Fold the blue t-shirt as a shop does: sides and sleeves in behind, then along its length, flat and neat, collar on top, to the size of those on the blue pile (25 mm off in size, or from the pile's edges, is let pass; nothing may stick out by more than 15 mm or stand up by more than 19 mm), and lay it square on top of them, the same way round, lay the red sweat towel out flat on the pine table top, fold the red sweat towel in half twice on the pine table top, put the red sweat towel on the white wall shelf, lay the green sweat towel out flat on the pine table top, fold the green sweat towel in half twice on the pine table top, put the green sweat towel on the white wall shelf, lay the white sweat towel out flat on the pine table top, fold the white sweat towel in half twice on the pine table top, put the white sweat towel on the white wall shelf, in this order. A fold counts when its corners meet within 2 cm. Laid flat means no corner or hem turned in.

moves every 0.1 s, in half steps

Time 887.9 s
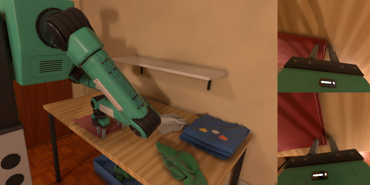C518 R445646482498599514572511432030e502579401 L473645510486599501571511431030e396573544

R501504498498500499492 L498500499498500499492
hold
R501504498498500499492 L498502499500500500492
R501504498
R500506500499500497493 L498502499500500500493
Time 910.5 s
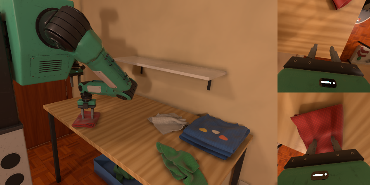C518 R413643529500600500600500506050e481569467 L381604584500600500431500428044e293520574

R481502489500460500500e494486519
R479502489498462499500e494486519
R479504489498460499500e491490516
R478504486499460502500e492492514
R477502483499462502500
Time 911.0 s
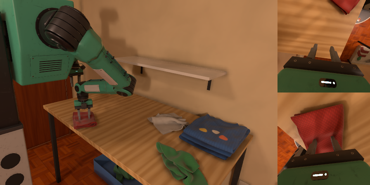C518 R408644527500600500591500541050e480566471 L381604584500600500431500428044e293520574

R476502481500462500500
R474502480500464500500
R473504477498464499500
R471502476498466499500
R475502478499472502500
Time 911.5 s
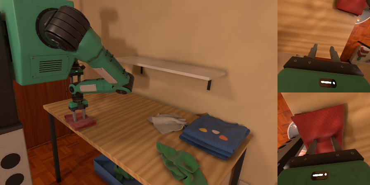C518 R401643522501600500574499568050e478564474 L381604584500600500431500428044e293520574

R482504481499480502500
R490504487
hold
hold
hold
R492502488
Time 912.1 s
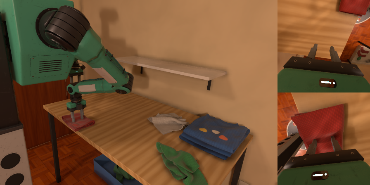C518 R399643521500600500569500572050e477564474 L381604584500600500431500428044e293520574

R487502484
R489504486
R495504491
hold
hold
R500498496e498492504 L501494498
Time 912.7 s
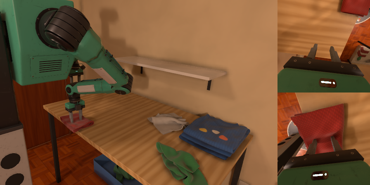C518 R398643519500600500569500572050e477565474 L381604584500600500431500428044e293520574

R500488496e498480504 L501482498e504482502
R500472496e497468501 L501468498e502468501
R500456496e497458501 L500454496e500458500
R499444497e501452503 L500444496e500452500
R499444497e501452503 L499444497e500452500
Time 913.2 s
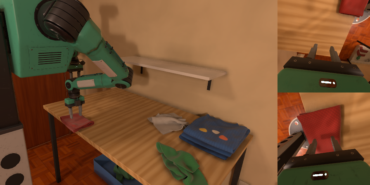C518 R398634519500600500569500572050e477555475 L381594584500600500431500428044e293511574

R499452497e499456502 L500452496e500458500
R501456498e499458502 L502456496e502460501
R501458498e497460501 L501458498e502462501
R499460497e497460501 L501458498e502462501
R499462497e497460501 L500462496e502462501
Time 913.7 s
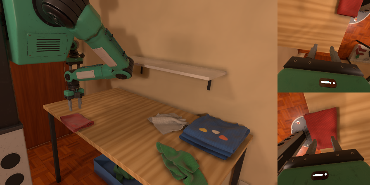C518 R398622519500600500569500572050e477544475 L381582585500600500431500428044e293499574

R499472497e494464499 L500472496e504466502
R501488498 L502486496
L501496498
hold
R501496498
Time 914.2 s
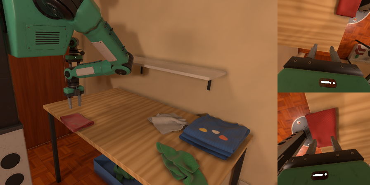C518 R398619519500600500569500572050e477539475 L381579584500600500431500428044e293495574

hold
R502496495500498500530 L499498493501500498503
R511496485502498501500 L495508481503500497500
R522494475 L491520466507500494495
R538494462503500503500 L490534448510500491500
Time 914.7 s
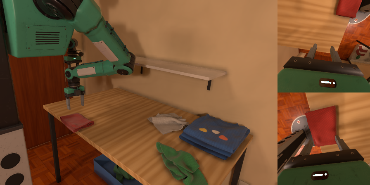C518 R400619516500600500569500573080e480539473 L380581581502600502431503428042e292495573

R549492454505500504500 L488546433512500488500
R551494453505500504500 L488548427515500487500
R549494454503500503500 L487550425515500487500
R546496455503500503500 L492550424515500487500
R543498457503500503500e549488462 L493548425515500487500
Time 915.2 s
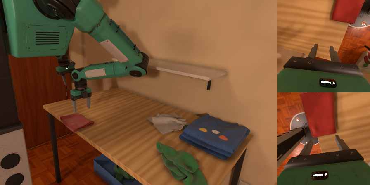C518 R413617504496600504569500573080e496538461 L377595563514598515433521429042e289499570

R539498460503500503500e544486465 L495546426515500487500
R538498464505500504500e541488461 L499548428515502487500
R536500468505500504500 L502546426516502483500
R533502469505500504500 L504544425519500482500
R532504472507500505500 L507544424521500481500
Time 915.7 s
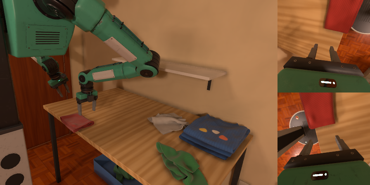C518 R423617495492599508569500573080e507535450 L377609543528592529437540434042e290513565

R530506472506500507500 L509542423521500481500
R529508473506500507500 L512542422521500481500
R526508474506500507500 L513542425521500481500e519584452
R526510476507500505500 L516542424521502481500
R524512475507500505500 L519542426521502481500
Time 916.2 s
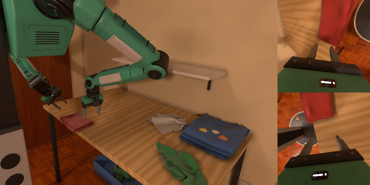C518 R431620489486598514569500572080e515534437 L380621523543578545446563444042e294537552

R524512475506500507500 L521544426520500480500
R524512475508500508500 L522542429520500480500
R523516477509500508500 L526544431522500479500
R520518478510500511500 L530544437523500477500e542568429
R516516483509500510500 L526536450519500482500e540554443
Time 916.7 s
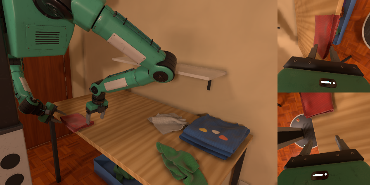C518 R437624483478595521569500572080e519533424 L387633504556557559461582458042e302557532

R512512488506500507500 L519526462515502487500e530536456
R505506493503500503500 L509514480
hold
hold
hold
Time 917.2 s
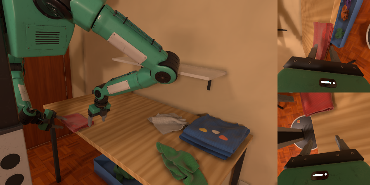C518 R439626482475594524569500572080e520533420 L389637499560550562466587464042e306562526

hold
hold
R498498499
R497498501 L497500501
hold
hold
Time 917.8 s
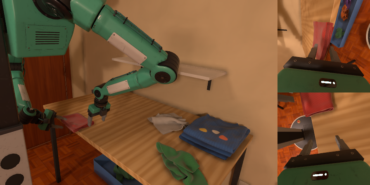C518 R438626482475594524569500572080e520533420 L389637500560550562465587464042e306562527

hold
L502508496
L505516493
L508520492
L509522493
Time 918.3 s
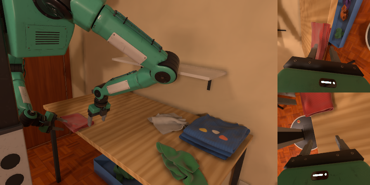C518 R438626482475594524569500572080e520533420 L390641499560550562465587464042e307563525

L513518499
L516510507
L520504515
L522502520
L523500521
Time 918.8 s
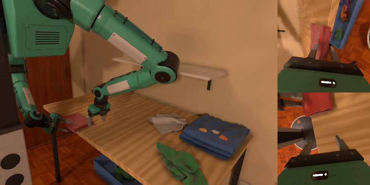C518 R438626482475594524569500572080e520533420 L396643503560550562465587464042e311564525

L520498520
L515498515
L510500511
L507498505e510502507
L502498501
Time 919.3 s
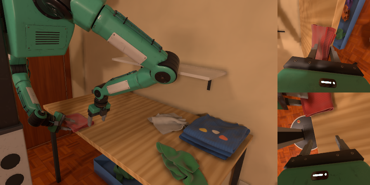C518 R438626482475594524569500572080e520533420 L399643506560550562465587464042e313564527

hold
hold
hold
L498498499496498505492
L498498499492498509500
L498498499485500515492
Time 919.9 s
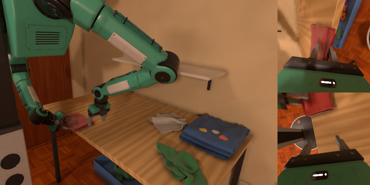C518 R438626482475594524569500572080e520533420 L399643506557556560461583459026e312564528

L496498498479500519500
L496498498477500523494
L498498499477500523500
L498498499477500523500
L499498497475500522500e509490530
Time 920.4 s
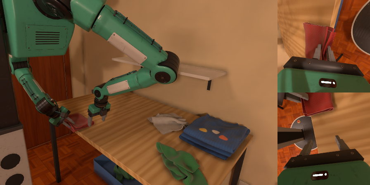C518 R438626482475594524569500572080e520533420 L399643506543578545446562443020e311561534

L499496497475500522500
L496496498478500521500
L497498497482500516500
L499498497488500512500
L501498498492500508500
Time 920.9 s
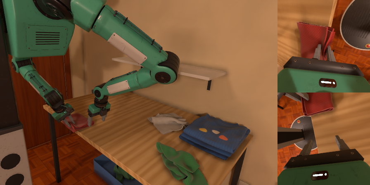C518 R438626482475594524569500572080e520533420 L399642505530590531438543435020e313559540

hold
L498500499500500500500
hold
L498498499500500500492
hold
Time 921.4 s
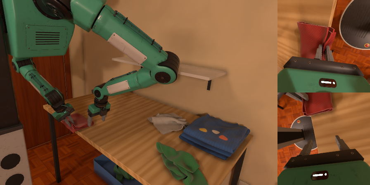C518 R438626482475594524569500572080e520533420 L399642505529591530438542434013e313558540

L498500499500500500495
L499500497
L499500497500500500497
hold
hold
hold
L498500499500500500497
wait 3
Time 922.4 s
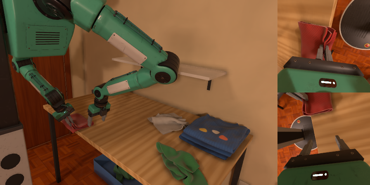C518 R438626482475594524569500572080e520533420 L399642505529591530438542434007e313558540

L497502497506500496500
L497502497511500490500
L497500497518500484500
L497498497522500479500
L497500497523500477500e493508477
